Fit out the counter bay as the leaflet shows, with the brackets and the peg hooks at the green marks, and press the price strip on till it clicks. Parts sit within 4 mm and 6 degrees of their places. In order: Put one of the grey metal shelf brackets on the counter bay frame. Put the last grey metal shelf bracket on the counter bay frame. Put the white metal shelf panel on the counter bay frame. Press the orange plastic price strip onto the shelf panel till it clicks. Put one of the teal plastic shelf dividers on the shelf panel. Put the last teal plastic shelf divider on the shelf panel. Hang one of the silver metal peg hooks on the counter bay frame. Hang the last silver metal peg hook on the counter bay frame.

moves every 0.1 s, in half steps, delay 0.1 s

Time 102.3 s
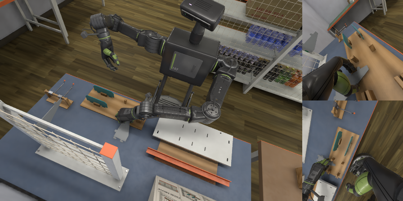C556 R471655405569540439461591515034t515522624i524571626m507571626r490540566l479540560e458649496 L488703349499600497596500471041t515481624i524425625m506425625r490460566l479461559e587655340

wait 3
Lt500497500i500501500m500501500
L502500500t500492499i500504500m500503500r500500499l500500499
Lt501487498i499506499m500505499r500500497l500500497
Li499506499m500505499
Lt500497500i500503500m500503500r500500497
L504500504t499502500i500501500m500501500r500500497l501499498
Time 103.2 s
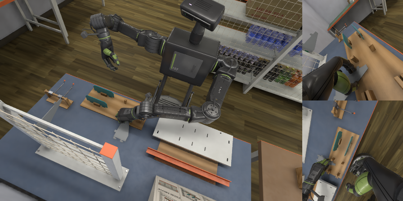C556 R471655405569540439461591515034t515522624i524571626m507571626r490540566l479540560e458649496 L488703349499600497596500471028t516472623i523429625m506429625r490460564l479461557e587655340

L506500506i500499500r500499498l500499499
L508500510i501500500r500499500
L508500514r500500501l500501501
L510500518t500501501r500500502l501501502
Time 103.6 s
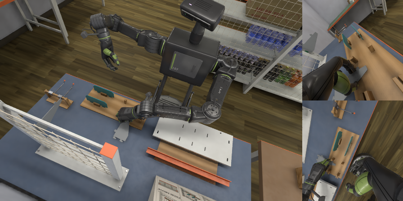C556 R471655405569540439461591515034t515522624i524571626m507571626r490540566l479540560e458649496 L489703350499600497596500471030t515474623i523429625m506429625r490459561l478460555e587655339

L510500518t500502501i500499501m500499501
L510500518r500500502
L510500520l500500501
L510500522500502500500t501501500
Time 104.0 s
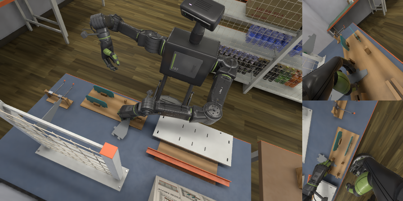C556 R471655405569540439461591515034t515522624i524571626m507571626r490540566l479540560e458649496 L491703355499600497596500471032t514476624i524430626m506429625r490459564l479461557e589655339

L510500522t500502500i500498500r500500502l500500502
L510502526t500502500m501499500
L498498492500500500500i500498499
L494496484m501497500
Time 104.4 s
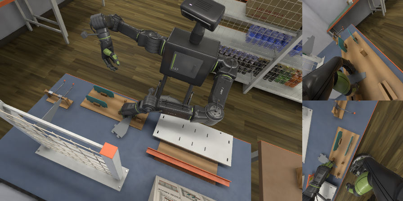C556 R471655405569540439461591515034t515522624i524571626m507571626r490540566l479540560e458649496 L493703358498600497596501471034t515478624i524428626m506431625r490459566l479461559e590656338

Lm500497500
Li500501500m500497500
hold
L502496500
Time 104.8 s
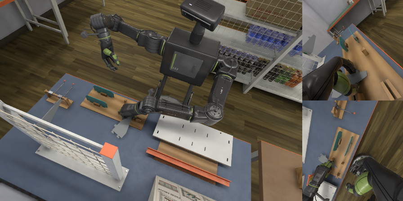C556 R471655405569540439461591515034t515522624i524571626m507571626r490540566l479540560e458649496 L492703356498600497596501471035t515478624i524428625m506429625r490459566l479461559e590656338

L504490500m500497500
L504482498
L506476498
L506472494m500501500
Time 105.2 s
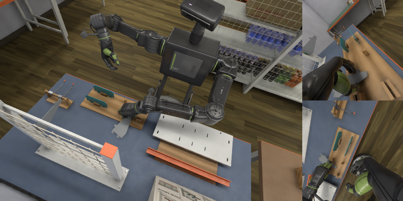C556 R471655405569540439461591515034t515522624i524571626m507571626r490540566l479540560e458649496 L492700356498600497596501471036t515478624i524429625m506426625r490459566l479461559e590655338

L504470490
L502474488m500502500
hold
hold
